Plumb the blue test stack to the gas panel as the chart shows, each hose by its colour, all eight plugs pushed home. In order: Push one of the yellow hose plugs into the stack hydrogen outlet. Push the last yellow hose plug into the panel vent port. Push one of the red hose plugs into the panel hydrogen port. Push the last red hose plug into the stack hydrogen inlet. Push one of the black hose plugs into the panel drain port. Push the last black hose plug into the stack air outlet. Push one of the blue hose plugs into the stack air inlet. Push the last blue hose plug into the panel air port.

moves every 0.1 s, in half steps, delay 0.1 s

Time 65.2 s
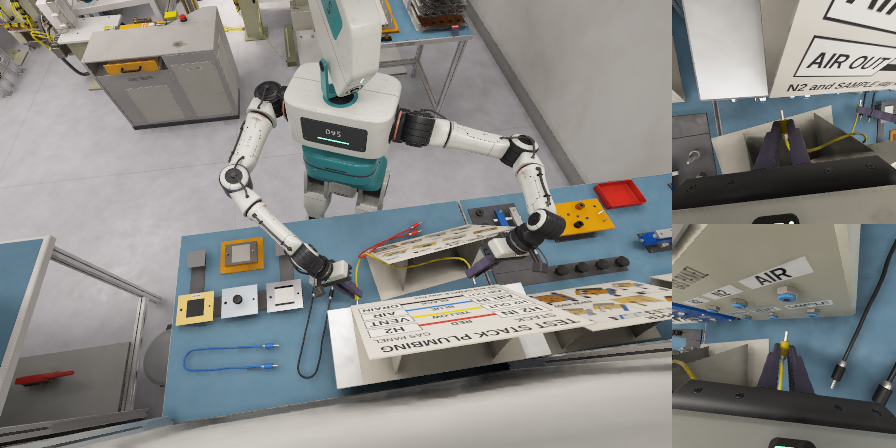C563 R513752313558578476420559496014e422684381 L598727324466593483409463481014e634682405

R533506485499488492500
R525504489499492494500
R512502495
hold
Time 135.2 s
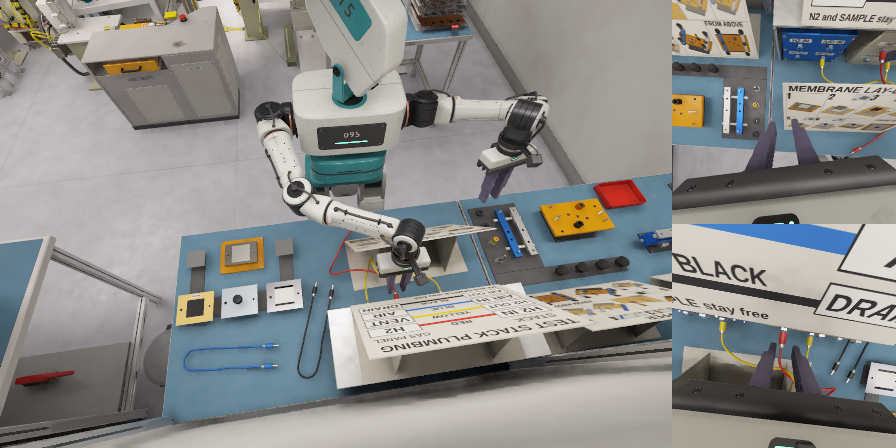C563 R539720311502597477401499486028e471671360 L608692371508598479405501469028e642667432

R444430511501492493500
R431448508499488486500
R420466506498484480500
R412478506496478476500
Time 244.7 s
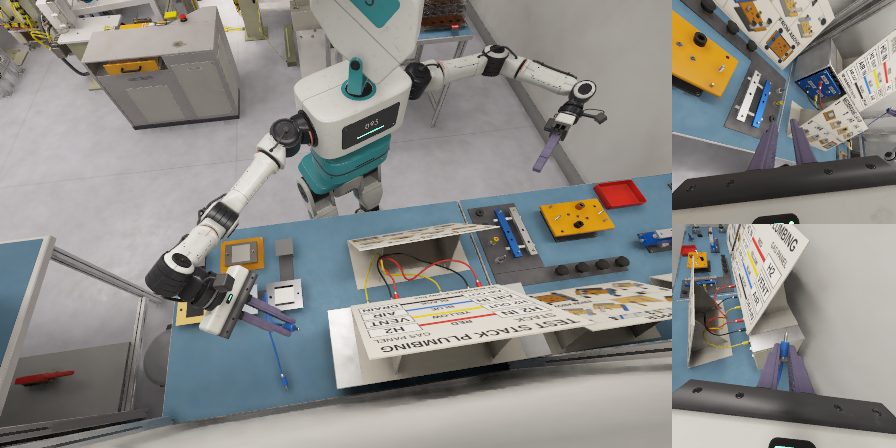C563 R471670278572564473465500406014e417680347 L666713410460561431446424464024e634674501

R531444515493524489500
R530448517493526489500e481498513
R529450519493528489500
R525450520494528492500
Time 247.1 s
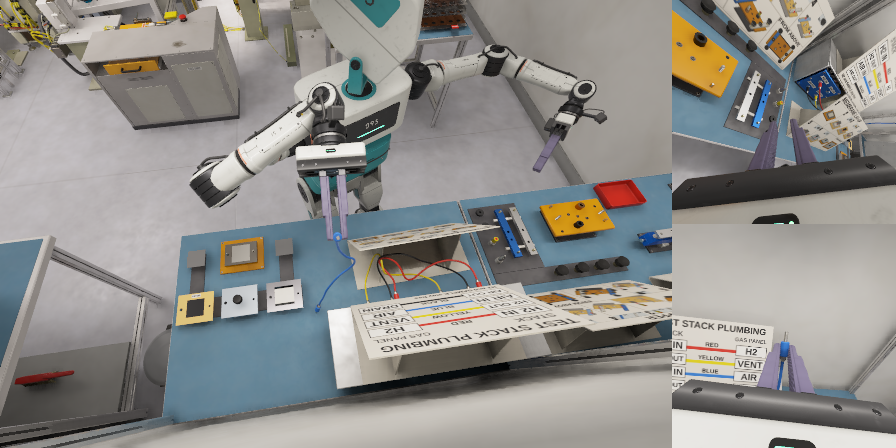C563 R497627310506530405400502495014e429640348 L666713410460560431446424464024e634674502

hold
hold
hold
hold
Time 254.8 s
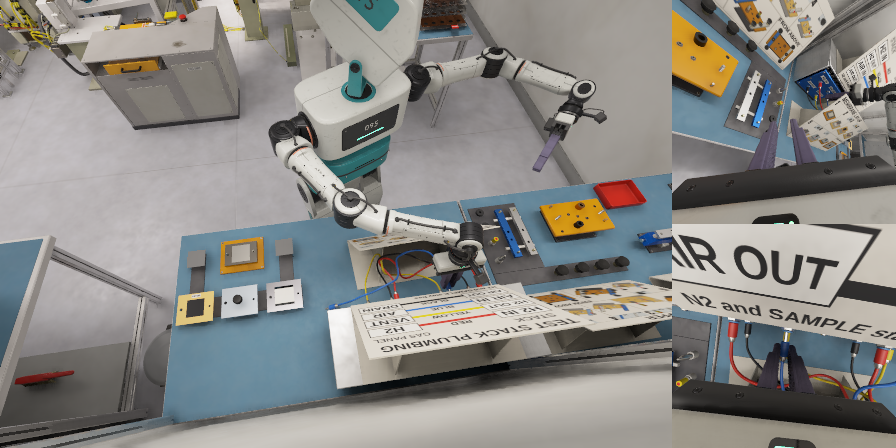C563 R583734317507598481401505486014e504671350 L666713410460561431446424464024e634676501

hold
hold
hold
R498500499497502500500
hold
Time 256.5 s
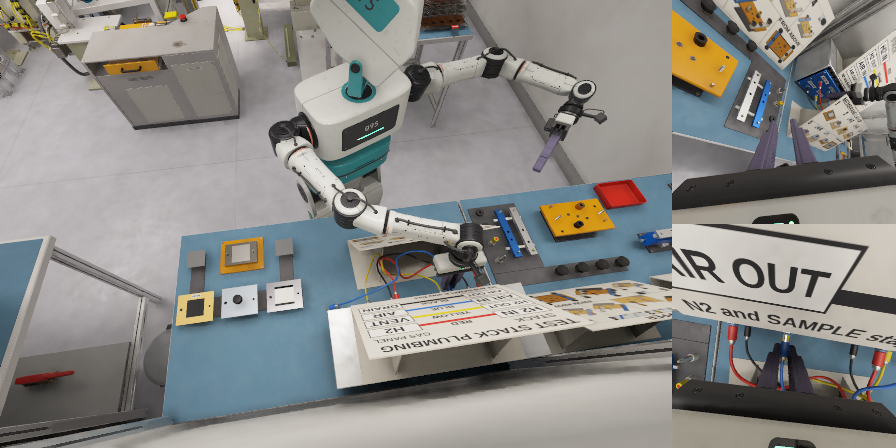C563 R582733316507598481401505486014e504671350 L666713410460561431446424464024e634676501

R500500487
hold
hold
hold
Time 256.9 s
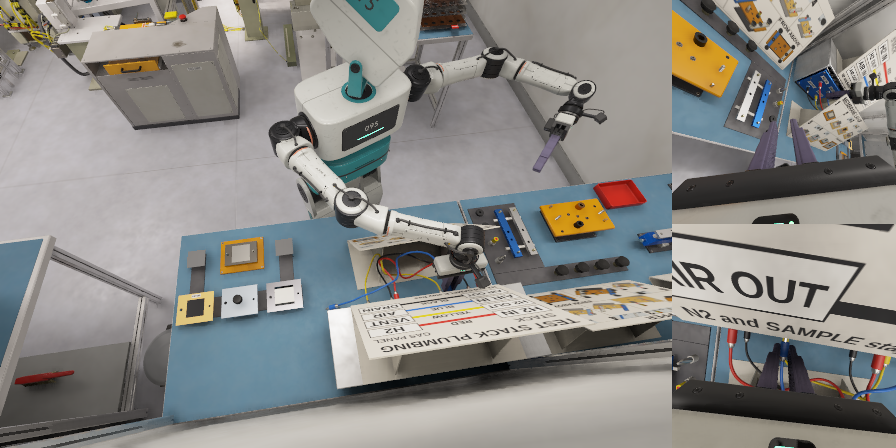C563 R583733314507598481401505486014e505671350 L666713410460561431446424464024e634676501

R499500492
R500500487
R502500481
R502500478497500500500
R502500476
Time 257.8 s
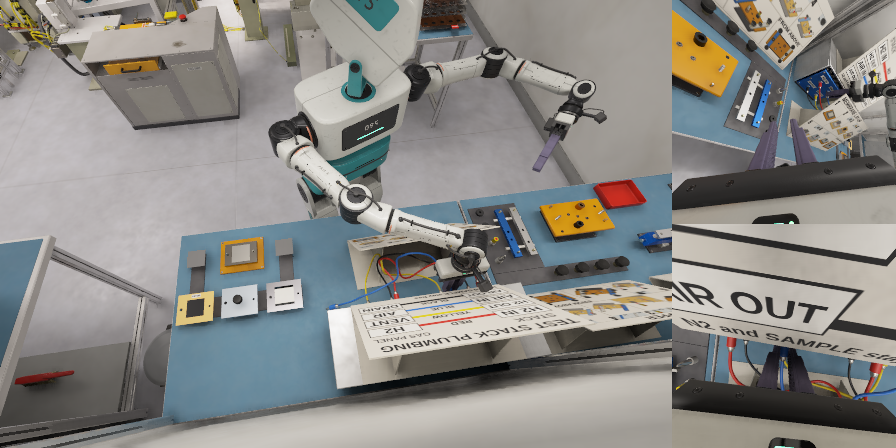C563 R583733313506598482401504486014e509671353 L666713410460560431446424464024e634676501

R503500471
hold
hold
R503500468
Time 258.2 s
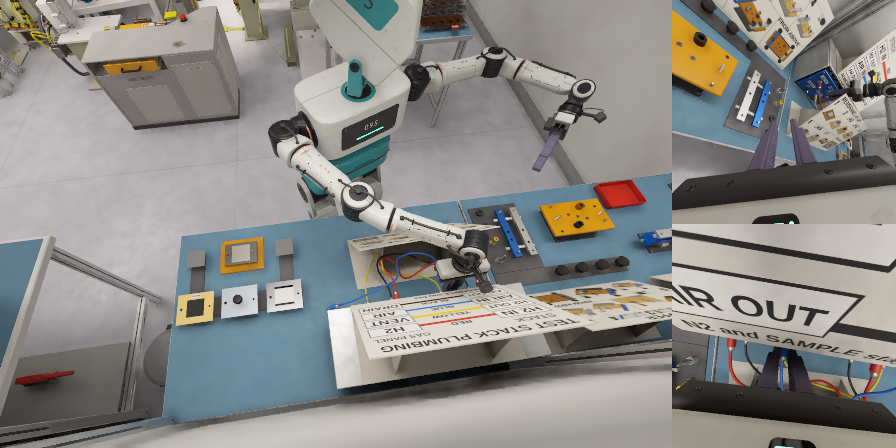C563 R583733313506598483401504486014e510671355 L666713411460560431446424464024e634676501

hold
hold
R502500473
R501502477
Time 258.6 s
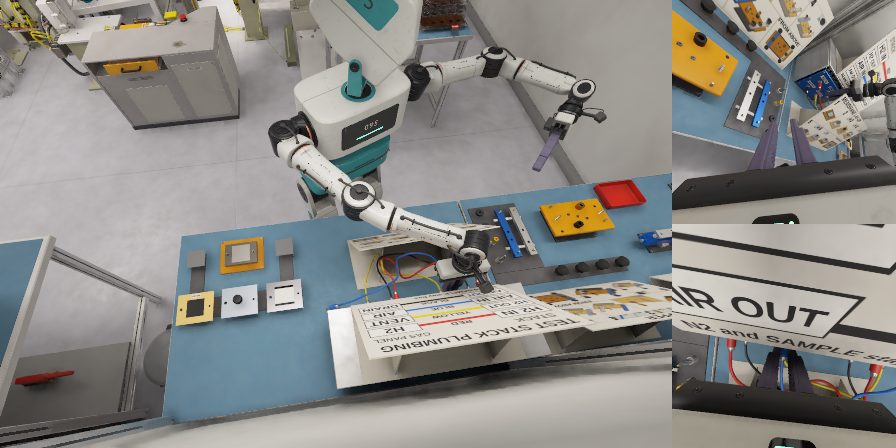C563 R583733313506598483401504486014e511671355 L666713411460560431446424464024e634676501

R500500482
R500500487
R499500492
R498500496
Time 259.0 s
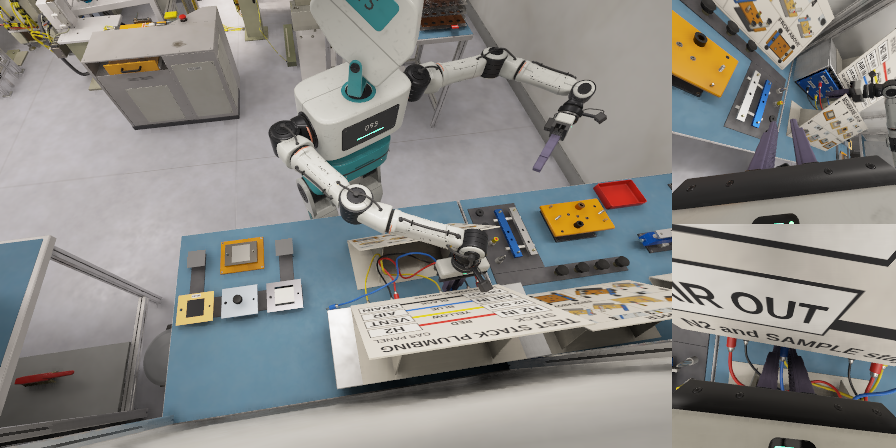C563 R583733313506598482401504486014e508671353 L666713410460560431446424464024e634676501

R498500499
R497500503
hold
hold
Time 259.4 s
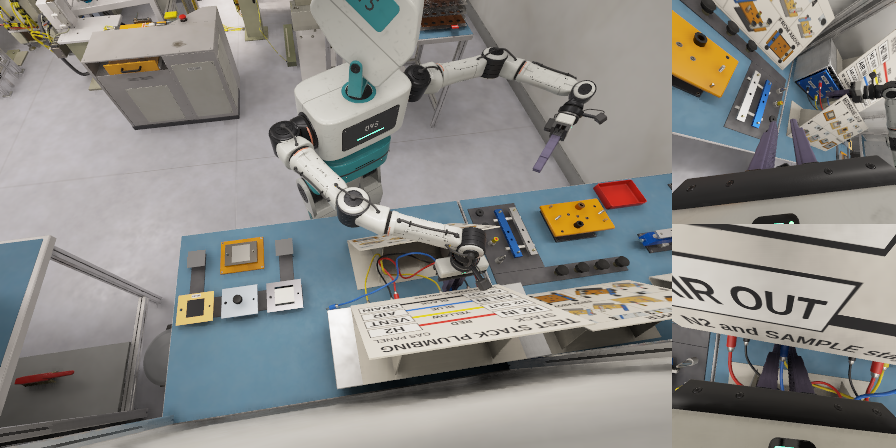C563 R583733313507598480401505486014e506671351 L666713410460561431446424464024e634676501

hold
hold
R498500506
hold
R498500509
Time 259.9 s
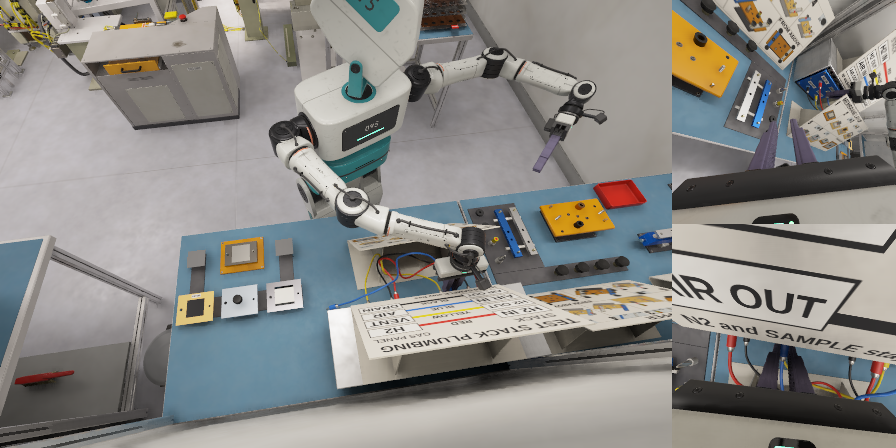C563 R583733313508598480401505486014e506671351 L666713410460561431446424464024e634676501

hold
hold
R498500509502500501514
R498500506502500501511
hold
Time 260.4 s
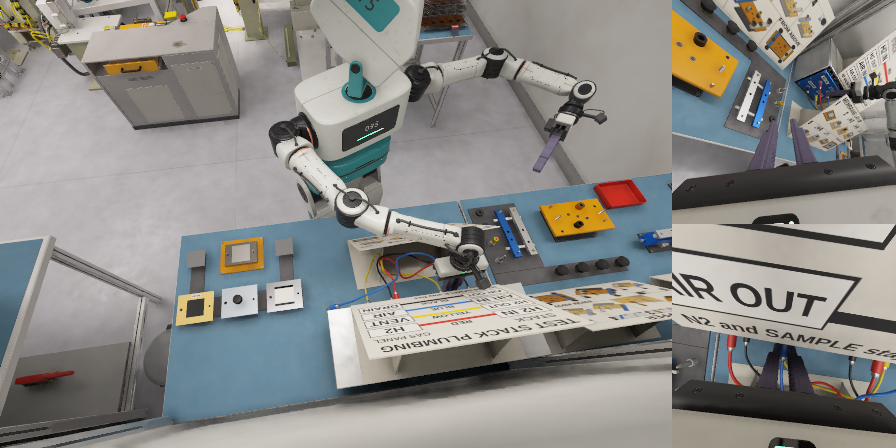C563 R583733313508598479401505486014e506671351 L666713410460561431446424464024e634676501

R499500504
R500500500
R501500498
hold
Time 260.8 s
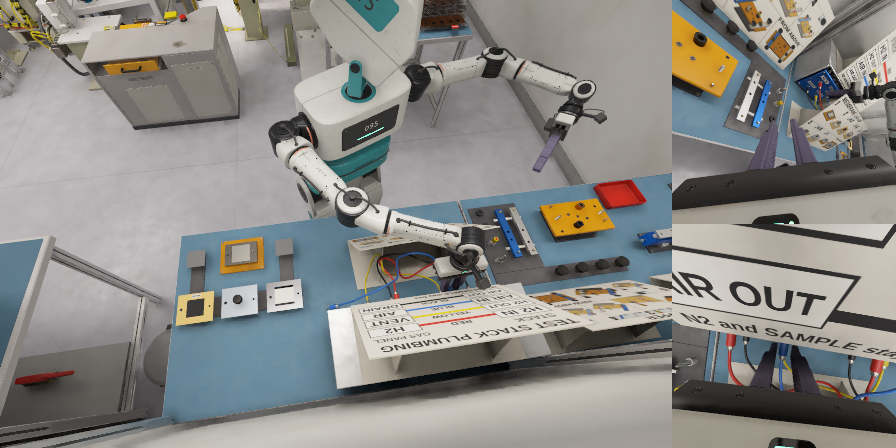C563 R583733313507598480401504486025e506671351 L666713410460561431446424464024e634676501

hold
R500500500
hold
R500498500500500500505
R499484504
R496464507
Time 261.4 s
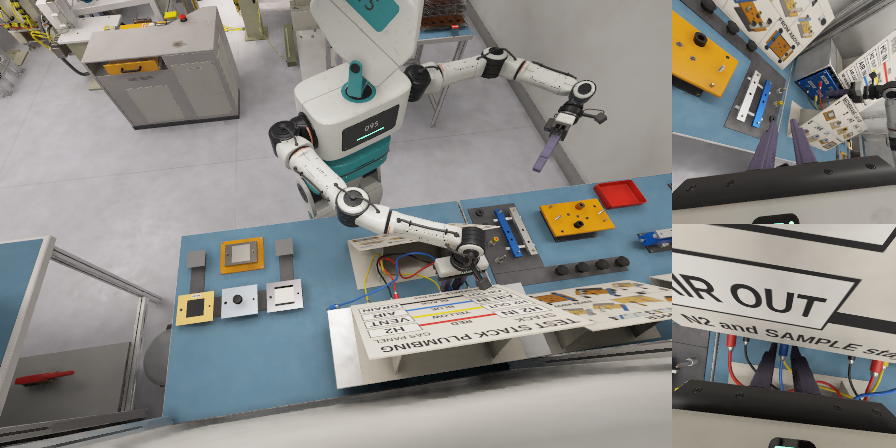C563 R583733313507598480401504486025e506671351 L666713410460561431446424464024e634676501

R492444509
R490430512500502500500
R484424513500504500500
R480424515500506500500e484456494
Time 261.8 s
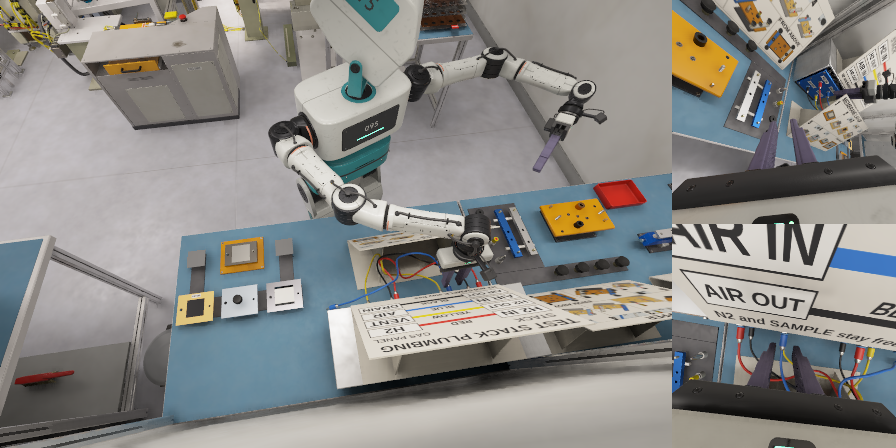C563 R581720315507598480401505487030e504666350 L666713410460560431446424464024e634676501

R477424515502506501500
R476426514502506501500
R473432511500508500500
R466440506498512499500
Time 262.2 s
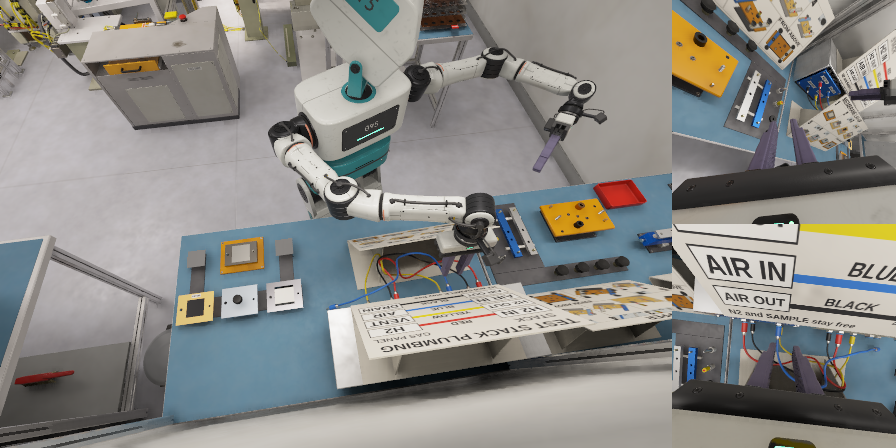C563 R576703318506598479400505492030e500657349 L666713410460560431446424464024e634676501

R455458502500518497500
R442476499499522494500e433486471
R431490492499526492500
R424498489499530492500
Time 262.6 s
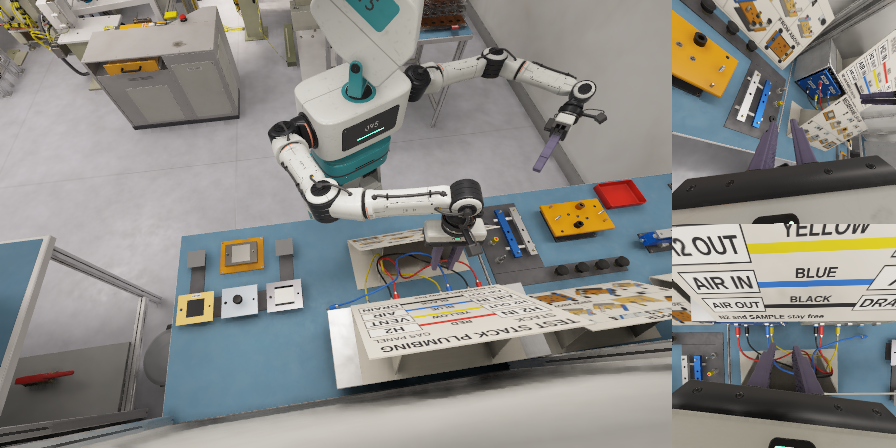C563 R565695318507597477401508506030e489652345 L666713410460560431446424464024e634676501

R422502488501530493500
R422502488499530494500
R422502488498530493500
R422500488499530492500e420504491
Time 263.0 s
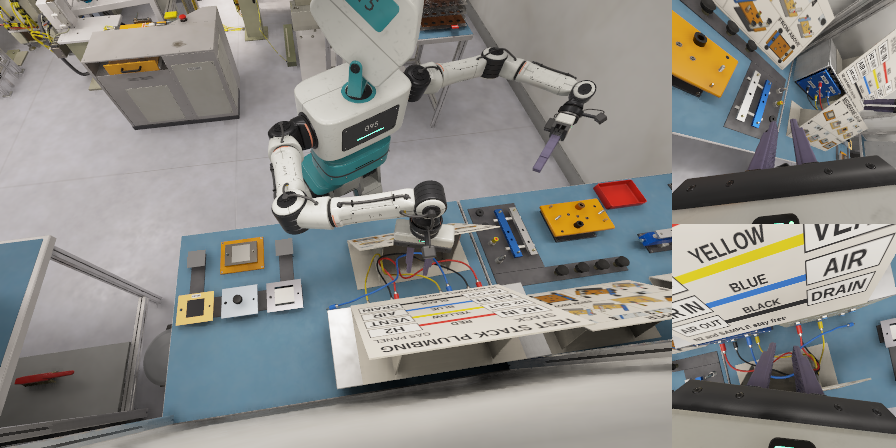C563 R547695315507596474405515529030e471654338 L666713410460560431446424464024e634676501

R422500488499530492500
R422500488498530493500
R425502490499528492500
R430504491502528491500
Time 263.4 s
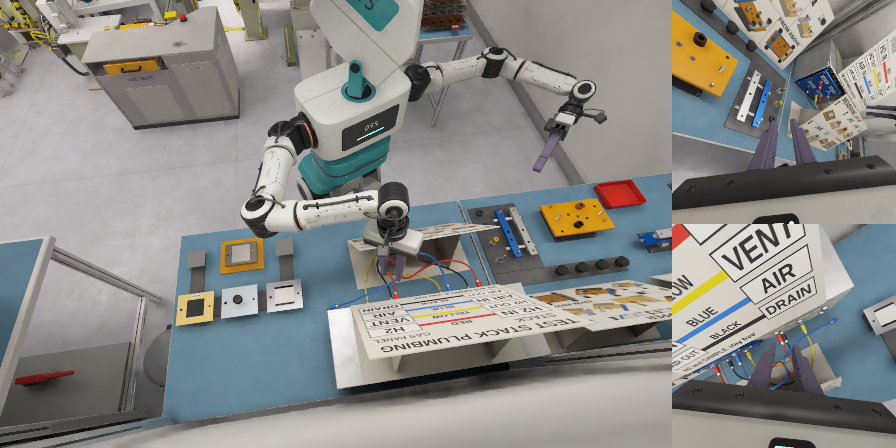C563 R530695312508595470416522549030e453655337 L666713410460560431446424464024e634676501

R437512495503528490500
R446520500505528488500
R452526505506526487500
R455530507510524485500
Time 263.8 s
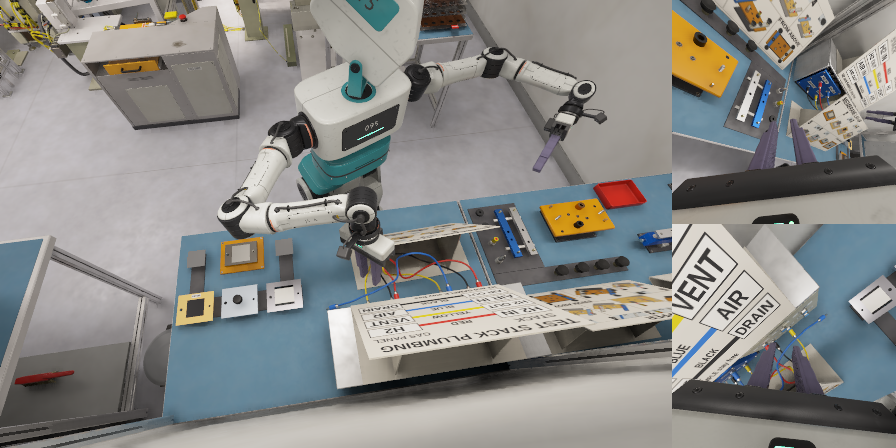C563 R516698311510595471430528566030e438660338 L666713410460560431446424464024e634676501

R458530507510524485500e438518522
R461530507508526484500
R461528507508526484500
R461530507508524484500
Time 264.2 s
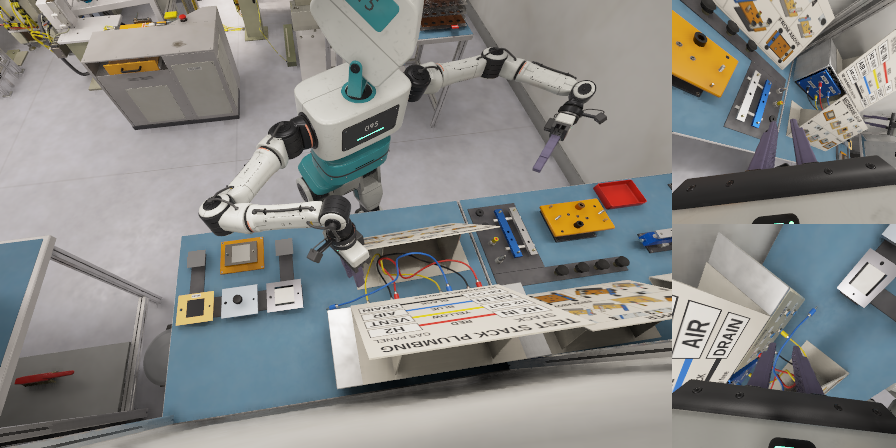C563 R507705313517595474448531580030e424664343 L666713410460560431446424464024e634676501

R461530507508524484500
R459530505508526484500
R459530505510526485500
R459530505510524485500
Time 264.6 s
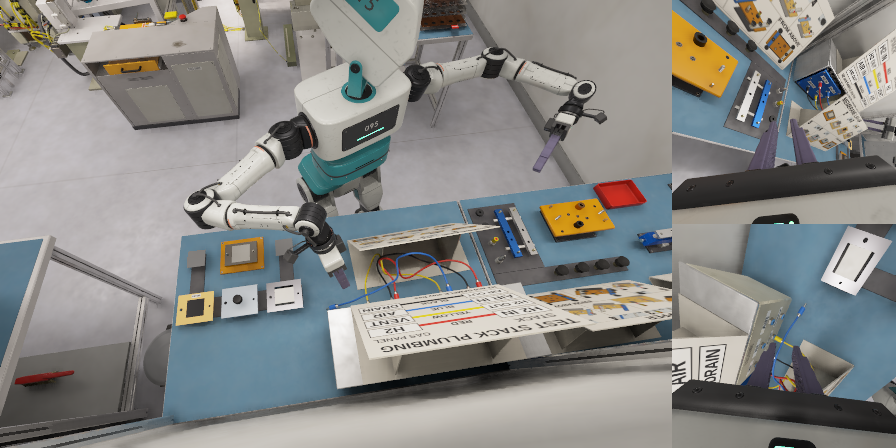C563 R497712314524594476469531590030e411669350 L666713410460560431446424464024e634676501

R459530505508524484500
R459528505508524484500
R459528505508524484500
R462530505508524484500
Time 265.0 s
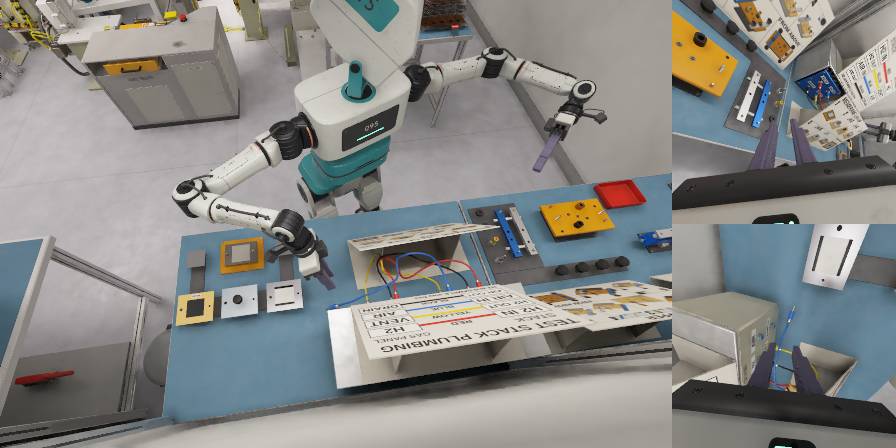C563 R488718315532592478489527596030e400672360 L666713410460560431446424464024e634676501

R470536501507522485500
R479544493506516489500
R493558486504508495500
R504568480501504498500
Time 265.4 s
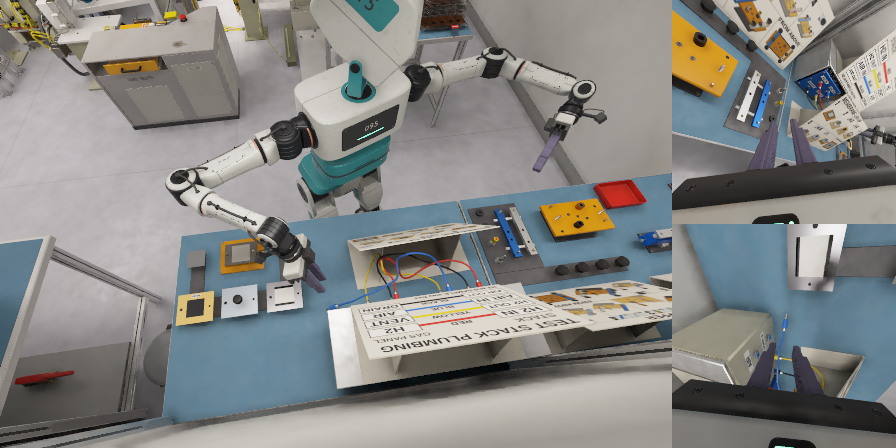C563 R482727315537590477506522597030e393674370 L666713410460560431446424464024e634676501

R512574476
R513572477
R511558483
R507540488
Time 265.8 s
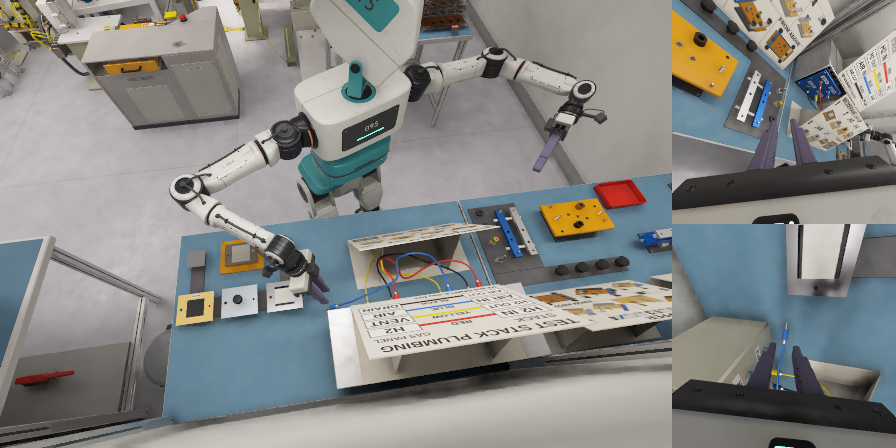C563 R484743310537590478507521597030e395675366 L666713410460561431446424464024e634676501

R504520493
hold
hold
hold
hold
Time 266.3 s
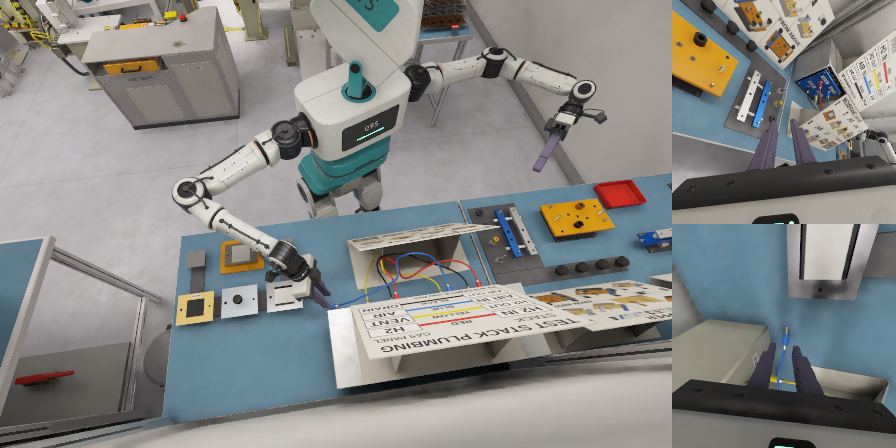C563 R485747309537590477507522597030e397676364 L666713410460561431446424464024e634676501

R504506498
R507514498
R511524496499502502500
R514530493
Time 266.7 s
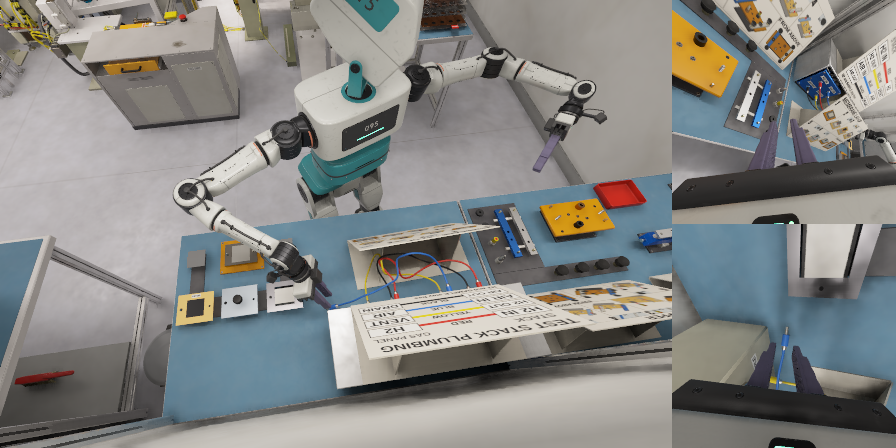C563 R486749308537590477507522597030e397676364 L666713410460561431446424464024e634676501

R514534493
R512534492
R512532492499500502500
R515530491
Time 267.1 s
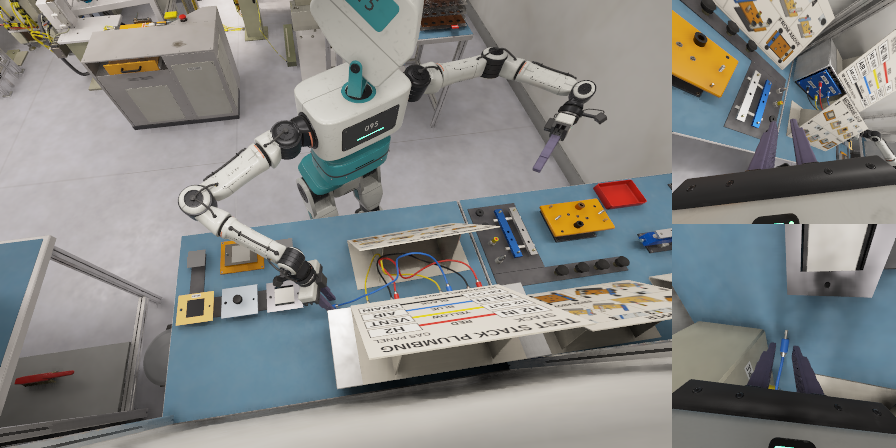C563 R489756307536590476507522597030e401678360 L666713410460561431446424464024e634676501

R512526495e516502484
R507518495
hold
hold
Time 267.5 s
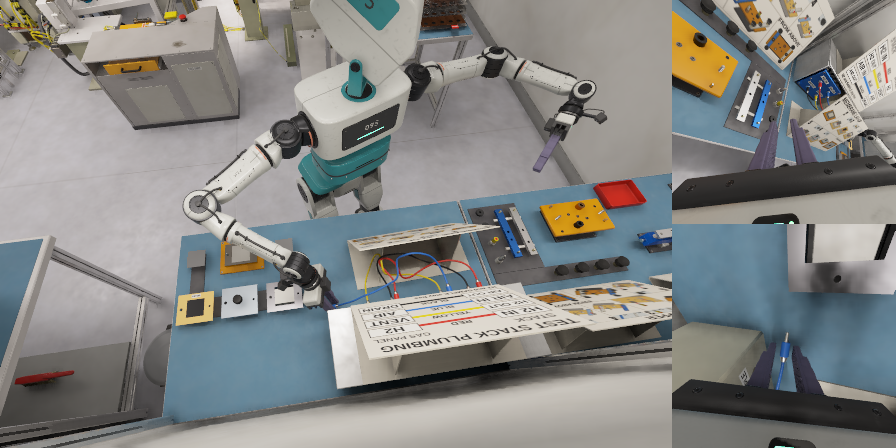C563 R492761305536590476507523597030e404679357 L666713410460561431446424464024e634675501

R500500500
hold
R500500500500500500470
hold
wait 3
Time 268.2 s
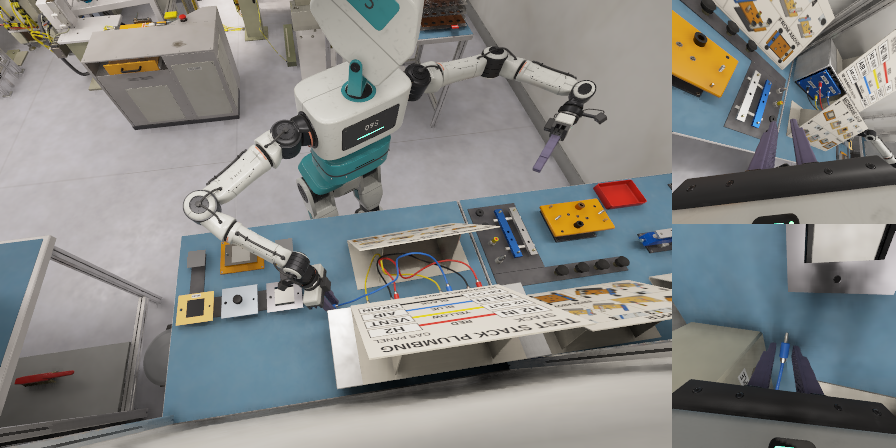C563 R492761305536590476507523597020e404679357 L666713410460561431446424464024e634675501

hold
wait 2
R499490504
R496478507
R494466511
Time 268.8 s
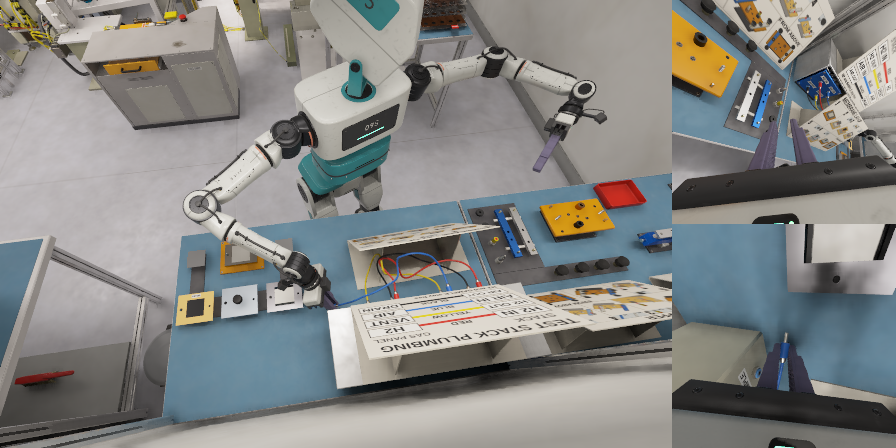C563 R491760306536590476507523597014e404679357 L666713410460561431446424464024e634675501

R494462513499496502500
R497466510496488505500
R499474507495482506500
R501480506494480508500
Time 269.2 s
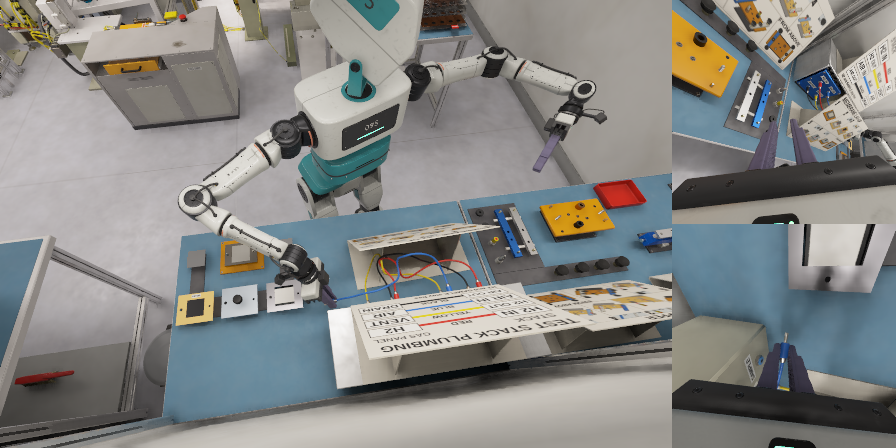C563 R490753308535590476503525597014e401677360 L666713410460560431446424464024e634675501

R500486503492478506500
R500488503492476506500
R500488503492476509500
R502488504492476509500
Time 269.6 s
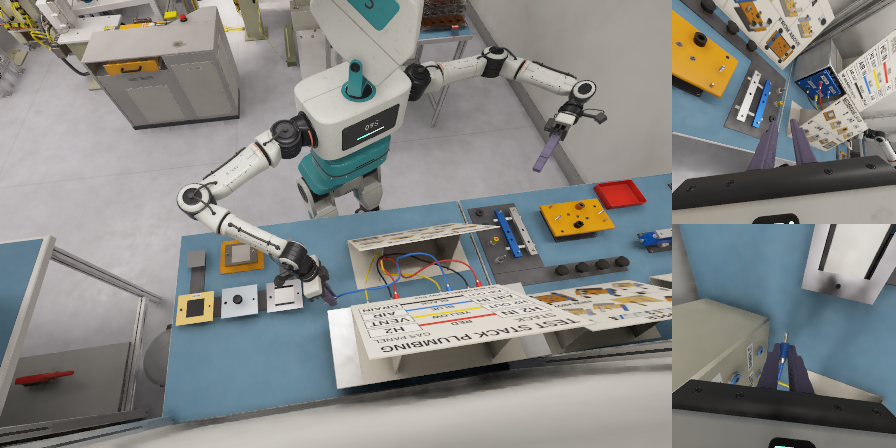C563 R491749309535591476486530594014e401677360 L666713410460561431446424464024e634675501

R503488503491476508500
R503486503491476508500
R502486504491476508500
R500488503491474508500
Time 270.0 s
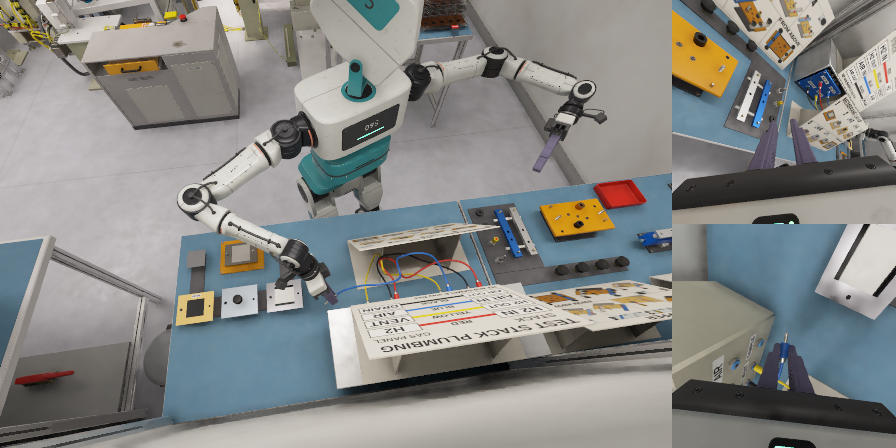C563 R491746309533591476467535588014e401676359 L666713410460561431446424464024e634675501

R500488503491474508500
R500488503491476508500
R502488501492478506500
R504488498490478502500
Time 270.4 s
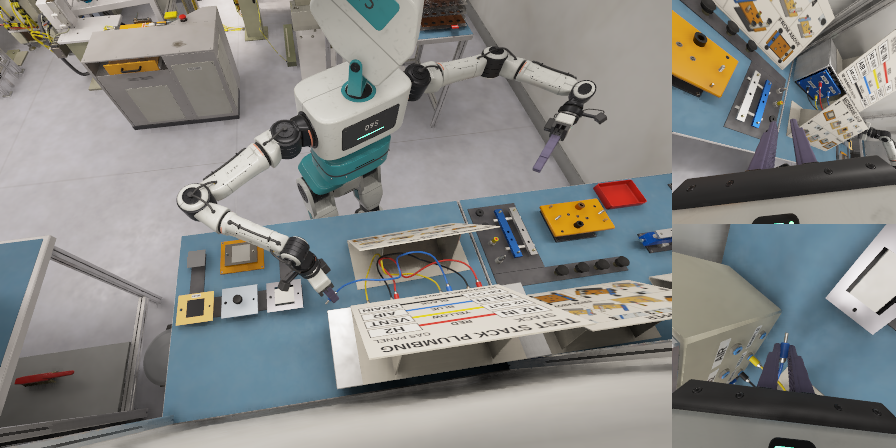C563 R491743310532592476449538577014e401676359 L666713410460561431446424464024e634675501

R504490498487476500500
R506492499488476495500
R507492498488478493500
R508490496486478491500
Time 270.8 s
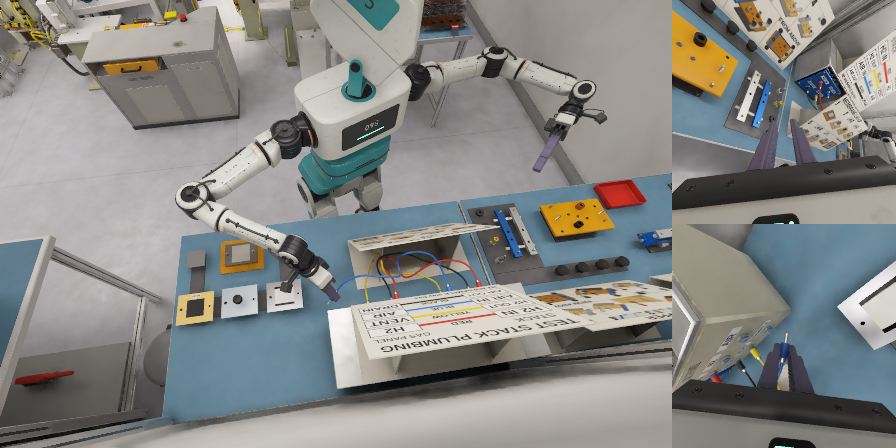C563 R493741310536590474436544563014e400676361 L666713410460561431446424464024e634675501

R508490499486478491500
R508490499486478491500
R507490498486478491500
R507492498488478493500
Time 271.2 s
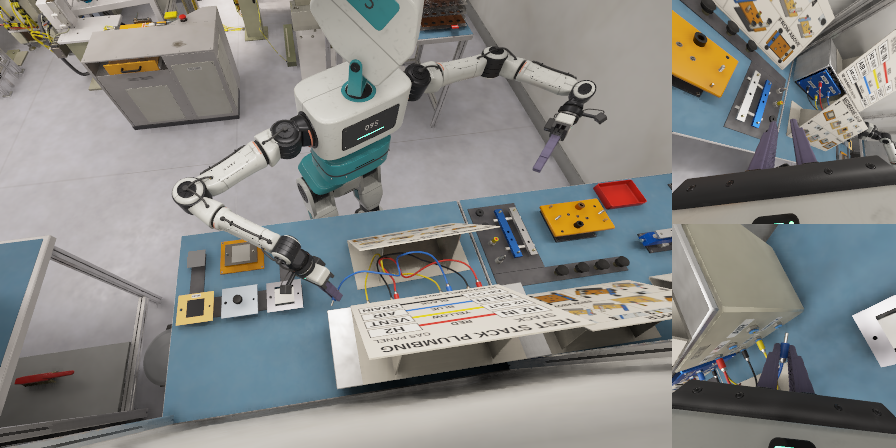C563 R495739309547584472430554547014e397675364 L666713410460561431446424464024e634675501

R506492499488478493500
R506492499486478491500
R507490498486478491500
R507490498486478491500
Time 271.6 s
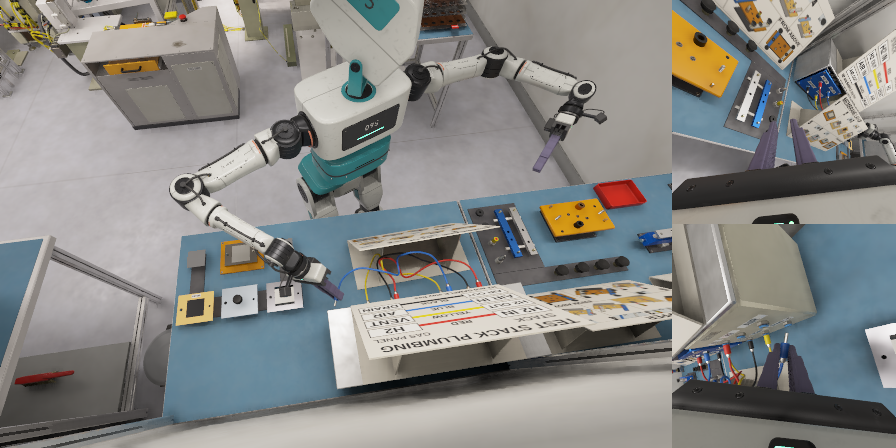C563 R496737309556578473427562529014e395675367 L666713410460561431446424464024e634675501

R507492498488478493500
R508494499489478491500
R509494495490476490500
R509494492492476488500
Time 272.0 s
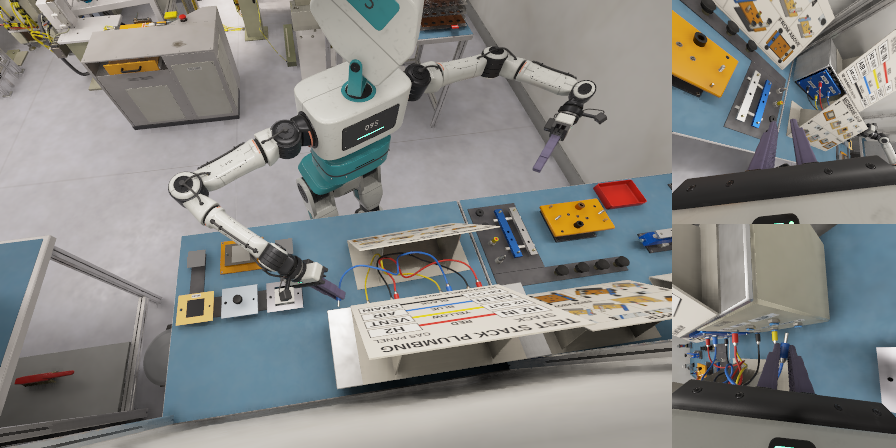C563 R498735309566572476428569511014e394675368 L666713410460561431446424464024e634675501

R511494493492478488500
R507496495492482491500
R505498497495486493500
R504498498
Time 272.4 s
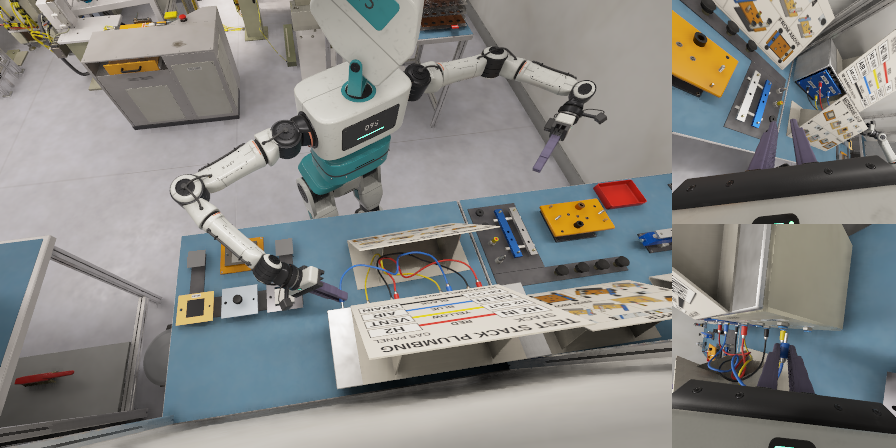C563 R500734307575565484434575495014e395675366 L666713410460561431446424464024e634675501

hold
hold
hold
R501498498
R501496498
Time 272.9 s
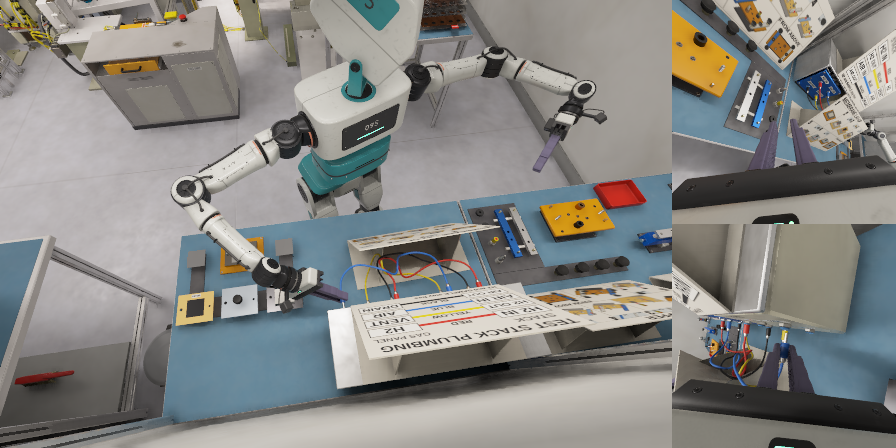C563 R500733307576563485435576493014e396676366 L666713410460561431446424464024e634675501

R503494497
hold
R501498498
hold
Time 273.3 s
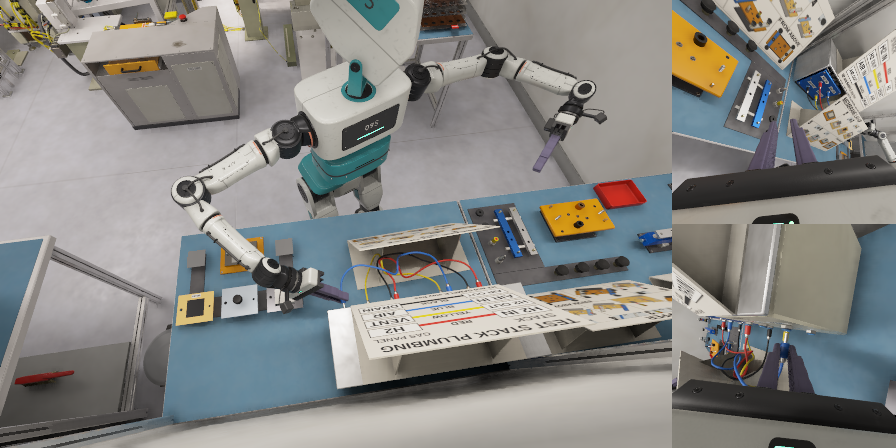C563 R501732306576563485435576493014e396676365 L666713410460561431446424464024e634675501

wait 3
R501500498
R501502498
R501502498
R501502498
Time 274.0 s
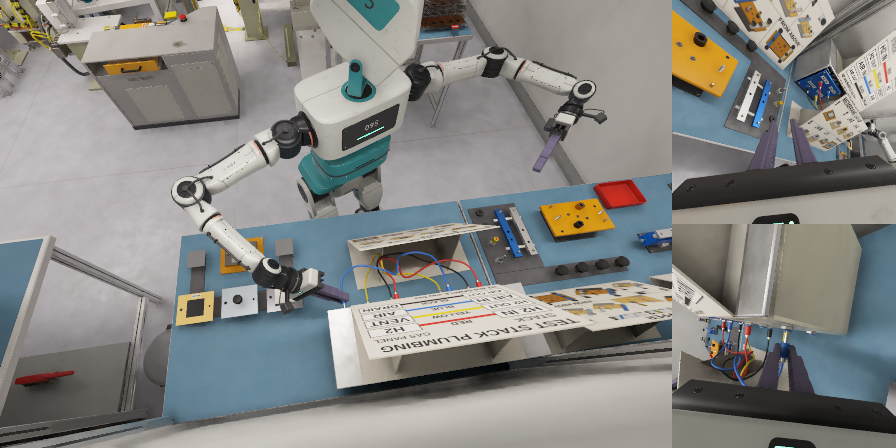C563 R501732306576563485435576493014e396676365 L666713410460561431446424464024e634675501

R503502497
hold
R503500500
R503500500
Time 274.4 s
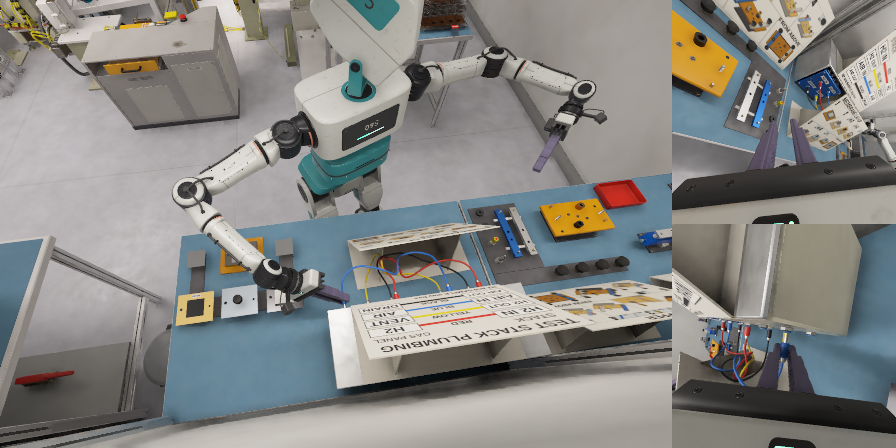C563 R501733305576563485435576493014e397676364 L666713410460561431446424464024e634675501

R504500498
hold
R500500500
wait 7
R500500497
R501500496
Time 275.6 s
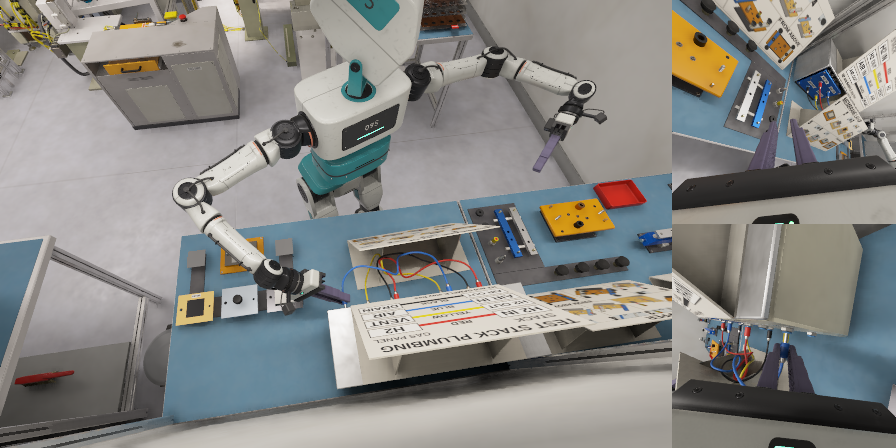C563 R502733305576563485435576493014e397676364 L666713410460561431446424464024e634675501

R502500494
R501500493
R500500490
R502502491
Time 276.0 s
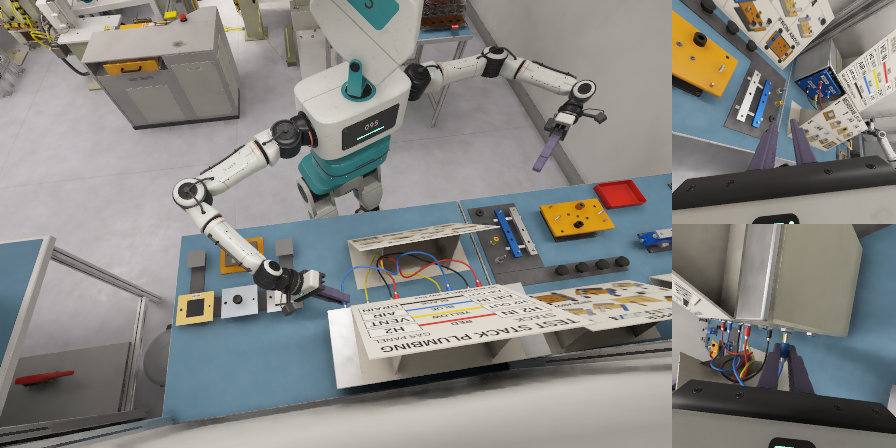C563 R502733305576563486435576493014e397676364 L666713410460560431446424464024e634675501

R502500491
R502500491
R503502490
R502502491
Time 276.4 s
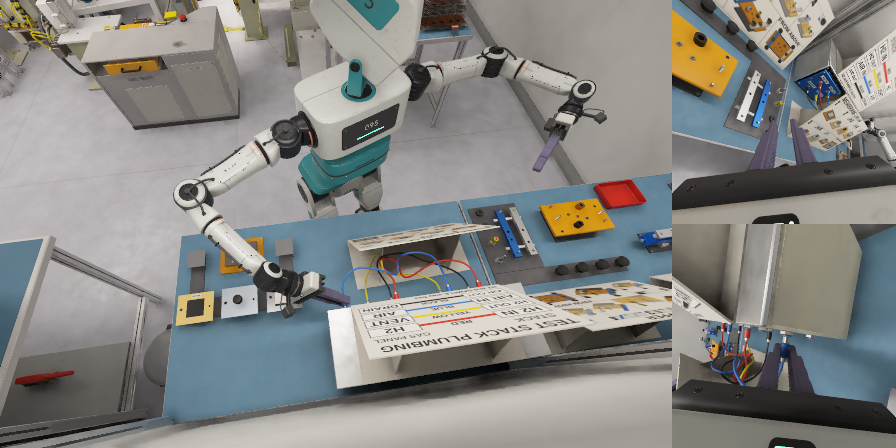C563 R502733304576564486435576493014e398676363 L666713410460560431446424464024e634675501

hold
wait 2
R502502494
R503500487
R504502483
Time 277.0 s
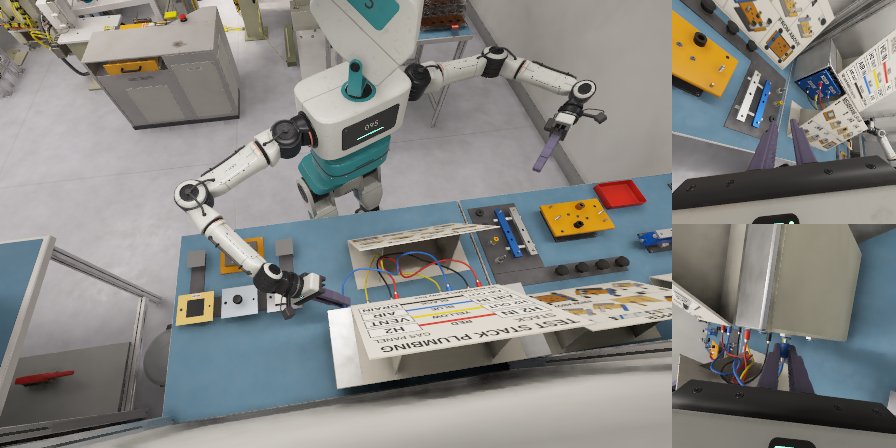C563 R502733303576563486435576493014e398677363 L666713410460560431446424464024e634675501

R505502478
R505502478
R503502477
R505500475
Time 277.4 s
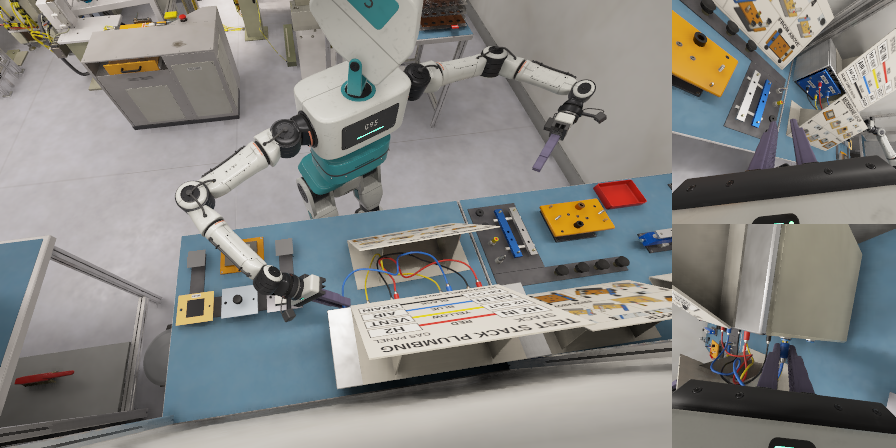C563 R502733302576564487435576493014e399677361 L666713410460560431446424464024e634675501

R505500475
R505500478
R505500475
hold
